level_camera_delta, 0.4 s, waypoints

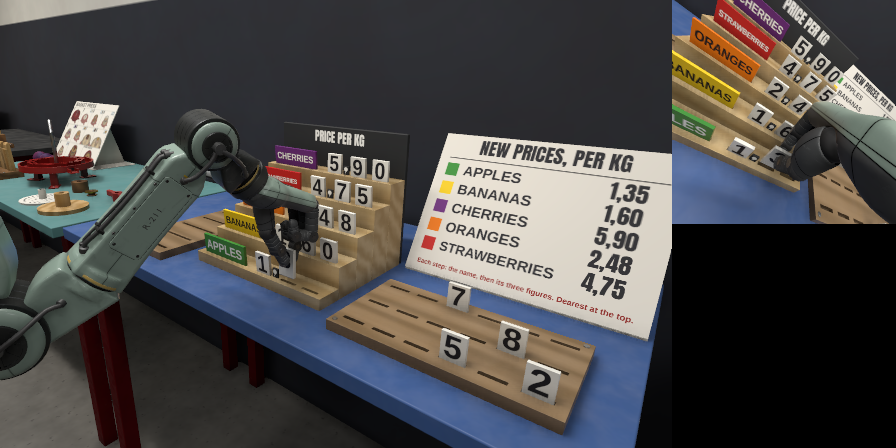R -78 293 713, 9 99 9, 71 -12 70, 0, tips 19 47 149, 22 68 151, 8 53 81, -13 49 72. Base. Camera 369, 1 31 95, 100 -2 0

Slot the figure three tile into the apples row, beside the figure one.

R501513499503500499500t501505498i501495499m500500500r500500500 B500500500
